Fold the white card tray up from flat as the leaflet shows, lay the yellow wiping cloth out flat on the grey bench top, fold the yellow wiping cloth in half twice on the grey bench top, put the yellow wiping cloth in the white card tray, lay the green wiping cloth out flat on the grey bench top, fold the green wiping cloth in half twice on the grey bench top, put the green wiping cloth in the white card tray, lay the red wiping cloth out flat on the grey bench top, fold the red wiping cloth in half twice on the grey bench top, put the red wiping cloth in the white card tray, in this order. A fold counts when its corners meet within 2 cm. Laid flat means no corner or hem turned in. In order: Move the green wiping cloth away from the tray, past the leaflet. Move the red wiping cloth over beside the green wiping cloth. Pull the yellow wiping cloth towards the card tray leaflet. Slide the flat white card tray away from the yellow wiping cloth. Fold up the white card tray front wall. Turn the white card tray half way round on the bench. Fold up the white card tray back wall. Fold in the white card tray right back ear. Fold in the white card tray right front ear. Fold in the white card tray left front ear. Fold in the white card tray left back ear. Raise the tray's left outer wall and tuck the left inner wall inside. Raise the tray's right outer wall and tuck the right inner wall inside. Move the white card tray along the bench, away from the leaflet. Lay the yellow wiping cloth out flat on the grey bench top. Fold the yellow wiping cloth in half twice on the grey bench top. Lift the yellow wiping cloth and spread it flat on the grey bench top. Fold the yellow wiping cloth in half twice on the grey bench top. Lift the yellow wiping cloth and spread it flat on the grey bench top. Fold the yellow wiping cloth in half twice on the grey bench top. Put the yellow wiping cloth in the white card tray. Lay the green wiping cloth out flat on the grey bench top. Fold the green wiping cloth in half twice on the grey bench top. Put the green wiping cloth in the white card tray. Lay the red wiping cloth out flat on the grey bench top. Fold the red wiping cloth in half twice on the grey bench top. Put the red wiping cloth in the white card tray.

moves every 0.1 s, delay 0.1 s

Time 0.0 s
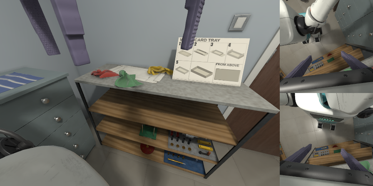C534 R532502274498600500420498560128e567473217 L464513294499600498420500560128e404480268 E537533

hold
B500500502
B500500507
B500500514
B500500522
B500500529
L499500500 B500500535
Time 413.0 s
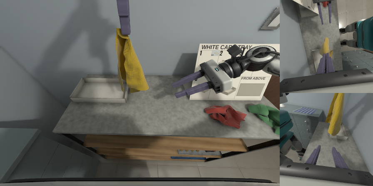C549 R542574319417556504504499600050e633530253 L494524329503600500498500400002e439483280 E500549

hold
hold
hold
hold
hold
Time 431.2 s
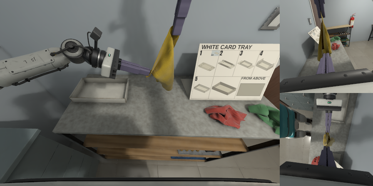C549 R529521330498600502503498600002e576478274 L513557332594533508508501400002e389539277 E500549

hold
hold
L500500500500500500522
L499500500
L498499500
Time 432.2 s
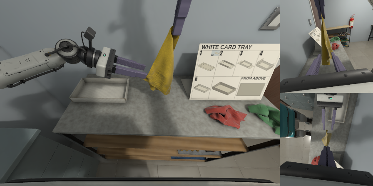C549 R529521329498600503502498600002e576478274 L508556332595532508508501400045e386540275 E500549

L466497498
L478498499
hold
hold
L501500500
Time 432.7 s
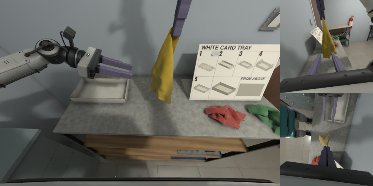C549 R529521329499600503502498600002e577478274 L496556331595532508508501400045e380540267 E500549

hold
hold
hold
hold
hold
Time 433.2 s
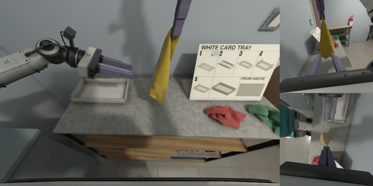C549 R529521329498600503502498600002e576478274 L496556331595532507507501400045e380540267 E500549

hold
hold
hold
hold
hold
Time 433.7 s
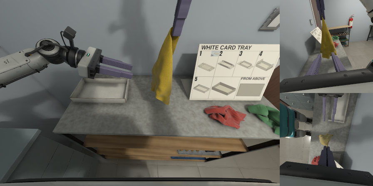C549 R529521329498600503502498600002e576478274 L496556331595532507507501400045e380540267 E500549

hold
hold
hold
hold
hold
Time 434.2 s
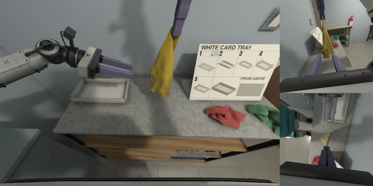C549 R529521329498600503502498600002e576478274 L496556331595532507507501400045e380540267 E500549

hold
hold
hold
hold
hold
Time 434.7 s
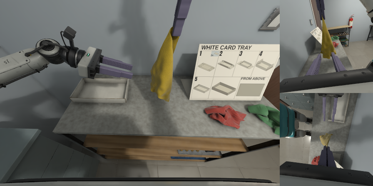C549 R529521329498600503502498600002e576478274 L496556331595532507507501400045e380540267 E500549

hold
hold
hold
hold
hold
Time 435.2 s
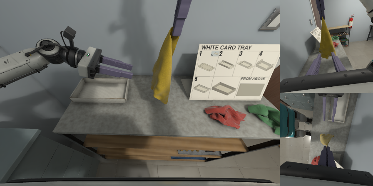C549 R529521329498600503502498600002e576478274 L496556331595532507507501400045e380540267 E500549

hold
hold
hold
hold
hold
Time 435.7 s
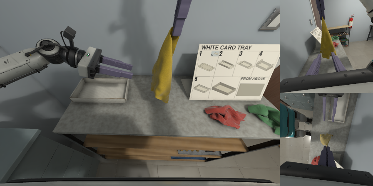C549 R529521329498600503502498600002e576478274 L496556331595532507507501400045e380540267 E500549

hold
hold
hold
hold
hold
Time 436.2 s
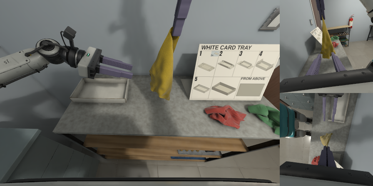C549 R529521329498600503502498600002e576478274 L496556331595532507507501400045e380540267 E500549

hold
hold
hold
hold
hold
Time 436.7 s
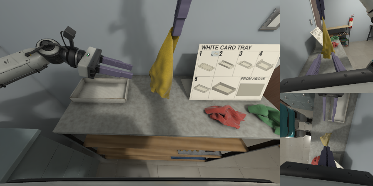C549 R529521329498600503502498600002e576478274 L496556331595532507507501400045e380540267 E500549

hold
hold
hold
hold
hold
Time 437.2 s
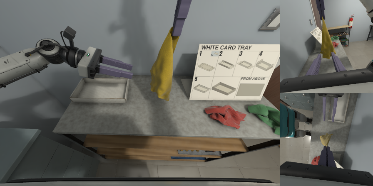C549 R529521329498600503502498600002e576478274 L496556331595532507507501400045e380540267 E500549

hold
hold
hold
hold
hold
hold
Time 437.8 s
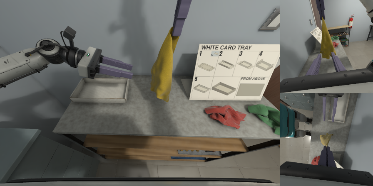C549 R529521329498600503502498600002e576478274 L496556331595532507507501400045e380540267 E500549

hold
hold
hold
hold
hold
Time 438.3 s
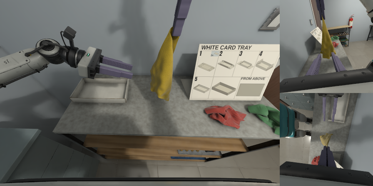C549 R529521329498600503502498600002e576478274 L496556331595532507507501400045e380540267 E500549

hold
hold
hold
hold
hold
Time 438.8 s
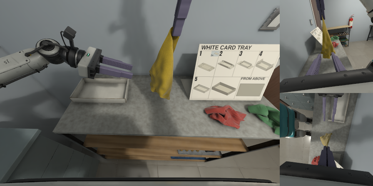C549 R529521329498600503502498600002e576478274 L496556331595532507507501400045e380540267 E500549

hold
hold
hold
R500500500500496500500 L500501500500501500500
R500500500500491500500 L501501500500503500500
R500500500500489500500 L502501499500504500500
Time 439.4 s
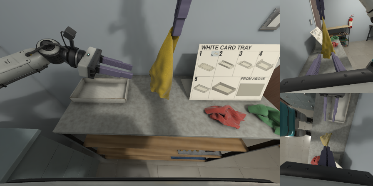C549 R529521329498600503498497600002e577478274 L496556331595532506506501400045e380541268 E500549

R500500500500489500500 L502501498500504500500
R500500500500489500500 L502502498500503500500
R500500500500489500500 L502502498500503500500
R500500500499489500500 L501502499500504500500
R500500500499489500500 L501501499500504500500
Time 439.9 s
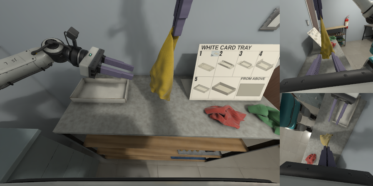C549 R529521329498600502480497598002e577479275 L497556330595532501500501400045e382542270 E500549

R500500500500489500500 L502501499499503500500
R500500500501489499500 L502502498500503500500
R500500500500489499500 L502502498500504500500
R500500499500489500500 L501501499500504500500
R500501500500489500500 L502501500500503500500
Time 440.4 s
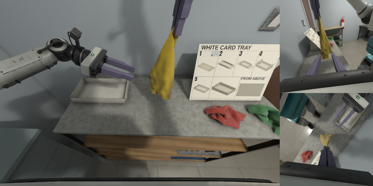C549 R529521329498600502460498591002e577480277 L498557329595532494493501400045e384543273 E500549

R501501500500489500500e499501499 L503501499500503500500
R500500500500489500500 L502501498500504500500
R500499500500489500500 L501500499500503500500
R500500500500489500500 L502500499500503500500
R500500500500489500500 L502502499500504500505
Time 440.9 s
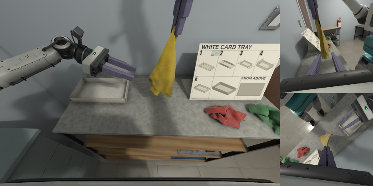C549 R529521329498600501440498580002e577481277 L499557329594532487486501401045e387543275 E500549

R500500500500489500500 L502502499500504500500
R500500500500489500500 L502501498500503500500
R500500500500489500500 L502501499500503500500
R500500500500489500500 L502501499500504500500
R500500500500489500500 L502502499500504500500
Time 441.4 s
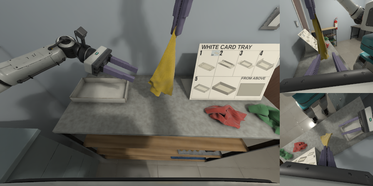C549 R528521329498600501424498565002e578482278 L501558328593531481480501402050e390544278 E500549

R500500500500489500500 L501501499500503501500
R500500500500489500500 L501501499500503501500
R499500500499489500500 L502501499500503500500
R499500500500489500500 L502502499500504500500
R500500500500489500500 L501501499500504500500
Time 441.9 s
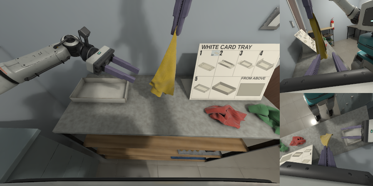C549 R528521329497600500412498548002e578483279 L502559327591532475473501404050e393544281 E500549

R501500500500489500500 L502501499500504500500
R500500501500490500500 L502501499500503500500
R500500501500494500500
hold
hold
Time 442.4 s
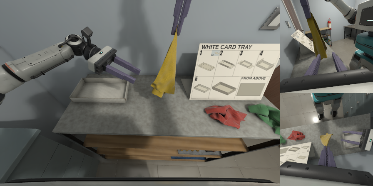C549 R528521329497600500406498534002e578484279 L502559326590532470468501405050e396544283 E500549

hold
hold
hold
hold
hold
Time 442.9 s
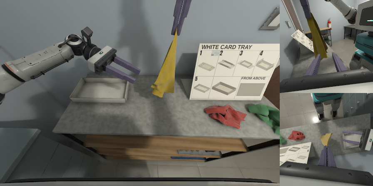C549 R528521329497600500406498534002e578484279 L503559326590532470468501405050e396544283 E500549

hold
hold
hold
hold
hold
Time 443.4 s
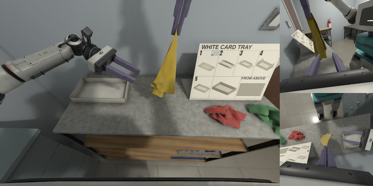C549 R528521329497600500406498534002e578484279 L503559326590532470468501405050e396544283 E500549

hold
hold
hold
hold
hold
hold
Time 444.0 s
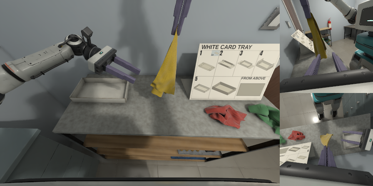C549 R528521329497600500406498534002e578484279 L503559326590532470468501405050e396544283 E500549

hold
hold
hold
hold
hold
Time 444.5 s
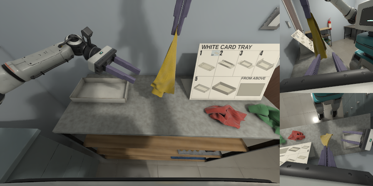C549 R528521329497600500406498534002e578484279 L503559326590532470468501405050e396544283 E500549

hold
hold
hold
L515505493e503499502
L530510487
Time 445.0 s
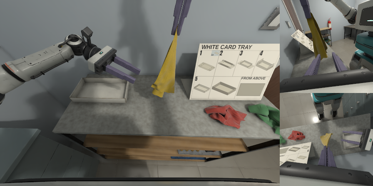C549 R528521329497600500406498534002e578484279 L503559326590532470468501405050e396544283 E500549

L534511484
L529510486500500500496
L523508488
L518507491
L514504494501500500506
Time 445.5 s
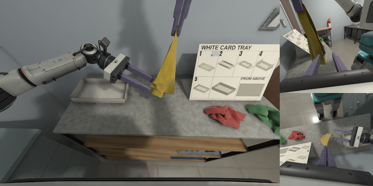C549 R528521329497600499406498534002e578484279 L518565319590532470468501405050e400547285 E500549

L509502497
L504501499500500500500
L501501499
hold
L500500500500500500460
